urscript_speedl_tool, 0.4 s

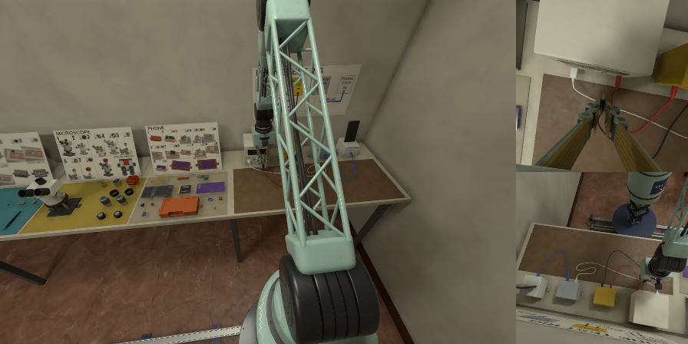R 32 756 856, 1 100 -1, 99 -1 16, 10. Base. Camera 830, 0 69 72, 100 0 0

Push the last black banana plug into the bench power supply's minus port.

speedl(in_tool([0.075, -0.017, 0.024, 0.01, 0.01, 0.10]), a=5)
rq_move(255)
set_base([0.000, 0.000, 0.000])
